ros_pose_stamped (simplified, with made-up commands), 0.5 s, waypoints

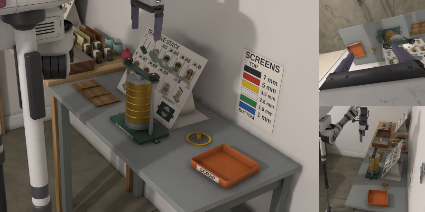R 548 -34 452, 0 0 -100, 1 100 0, 110. Base. Camera -329 -1234 959, 55 70 -46, 80 -60 5
pose: {position: {x: 0.5477, y: -0.0335, z: 0.4521}, orientation: {x: 0.006, y: 1.000, z: 0.000, w: 0.000}}
gripper: {position: 0.1100}
base: {forward: 0.0000, left: 0.0000, turn_left: 0.000}

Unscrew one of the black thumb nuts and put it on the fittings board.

pose: {position: {x: 0.6319, y: 0.0332, z: 0.3063}, orientation: {x: 0.139, y: 0.990, z: -0.003, w: -0.001}}
gripper: {position: 0.0861}
